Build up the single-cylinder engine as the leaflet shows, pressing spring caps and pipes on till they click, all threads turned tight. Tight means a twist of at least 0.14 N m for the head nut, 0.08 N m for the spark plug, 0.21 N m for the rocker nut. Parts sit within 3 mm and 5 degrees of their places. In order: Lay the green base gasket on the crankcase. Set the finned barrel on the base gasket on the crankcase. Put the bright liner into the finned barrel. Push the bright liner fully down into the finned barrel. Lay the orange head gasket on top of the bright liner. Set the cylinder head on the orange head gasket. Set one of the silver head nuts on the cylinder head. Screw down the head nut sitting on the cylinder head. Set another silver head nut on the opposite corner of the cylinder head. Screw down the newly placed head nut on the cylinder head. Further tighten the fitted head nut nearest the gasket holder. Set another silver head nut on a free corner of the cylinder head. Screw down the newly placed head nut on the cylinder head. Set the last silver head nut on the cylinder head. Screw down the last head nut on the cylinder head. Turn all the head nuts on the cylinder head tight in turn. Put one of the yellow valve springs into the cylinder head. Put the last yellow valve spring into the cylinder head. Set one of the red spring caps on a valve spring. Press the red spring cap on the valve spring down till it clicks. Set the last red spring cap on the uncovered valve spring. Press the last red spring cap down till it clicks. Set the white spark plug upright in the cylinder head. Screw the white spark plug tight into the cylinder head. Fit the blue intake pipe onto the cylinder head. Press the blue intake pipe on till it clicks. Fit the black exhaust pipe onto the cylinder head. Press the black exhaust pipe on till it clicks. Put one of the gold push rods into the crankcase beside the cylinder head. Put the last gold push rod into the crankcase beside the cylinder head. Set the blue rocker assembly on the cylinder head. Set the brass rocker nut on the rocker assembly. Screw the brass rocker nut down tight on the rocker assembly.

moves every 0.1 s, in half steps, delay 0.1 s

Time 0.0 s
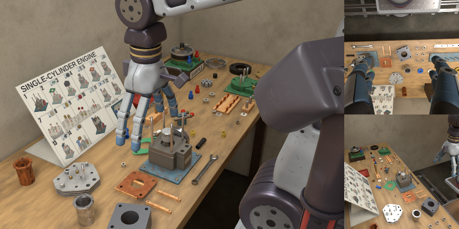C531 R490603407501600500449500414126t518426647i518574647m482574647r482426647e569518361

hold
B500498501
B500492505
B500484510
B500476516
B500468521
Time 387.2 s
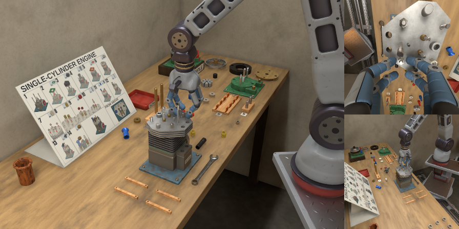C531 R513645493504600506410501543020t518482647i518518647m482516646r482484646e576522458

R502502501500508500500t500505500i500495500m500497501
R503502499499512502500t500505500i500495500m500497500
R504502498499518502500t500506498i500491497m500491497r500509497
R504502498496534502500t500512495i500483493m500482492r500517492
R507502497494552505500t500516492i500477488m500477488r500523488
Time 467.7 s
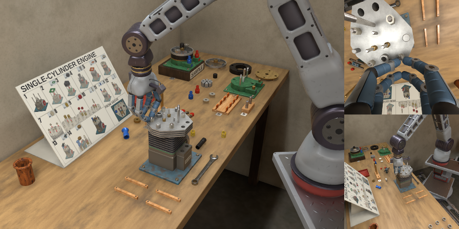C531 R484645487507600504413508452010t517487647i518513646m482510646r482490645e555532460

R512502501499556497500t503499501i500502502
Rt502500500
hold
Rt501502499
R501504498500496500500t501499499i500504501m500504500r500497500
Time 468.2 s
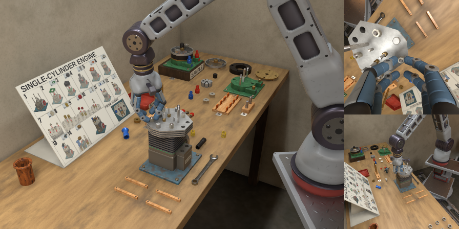C531 R485645487508600503407509465011t520486647i518513647m482512646r482488647e555532461

R499504497500488500500t500495499i500509501m500507500r500493500
R498504496500468500500t500494499i500510501r500494500
R493504493501434498500t499496500i500510501
R491502489500406500500t499499500i500510501
R490502486495390504500i500508502
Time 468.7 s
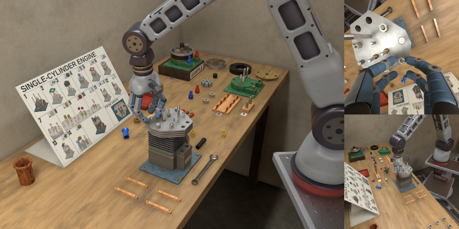C531 R483645486506600506428508431021t519481646i518518646m482518646r482482647e555531459

R493502485491384506500i500507502
R496504485489380505500
R498504482492378502500
R504502481496376499500i500502501
R506502480500374500500i500501501
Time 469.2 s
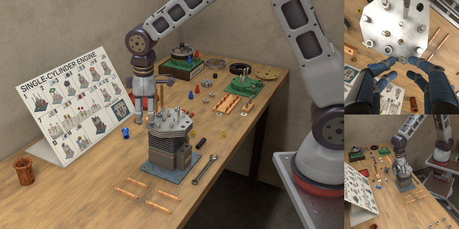C531 R482646482501600500524500403025t519481646i518523647m482518646r482482647e557530459

R511502484500374500500i500500501
R512502486500390500500i500500501
R507502493500434500500
hold
R500502500500494500500i500499500
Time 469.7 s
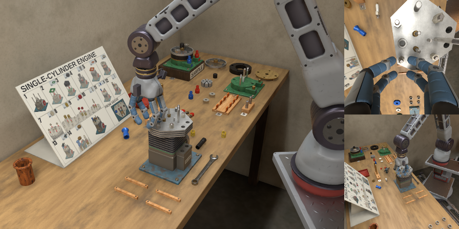C531 R484645479501600500583499444024t519481646i518521647m482518646r482482647e558529457

hold
hold
R502504501502502501500t500502500i500496499m500498500r500502500
R502504501502506501500t500505500i500493499m500495500r500505500
R499502502500510500500i500494500
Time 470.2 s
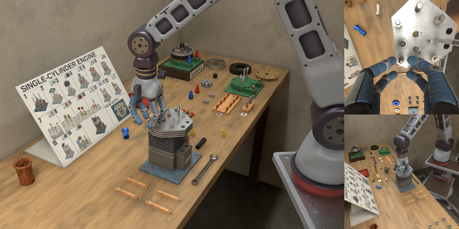C531 R484646479501600500582500443017t519484646i518517646m482516647r482484647e558529457

R496502502499520502500t500505500i500495500m500495500r500505500
R494502505499548502500t500501500i500499500m500499500r500502500
R492502509499580502500t500505498i500492497m500492497r500508497
R491502513500604500500t500511495i500485494m500485493r500515493
R493502517500616500500t500517492i500477489m500477488r500523488
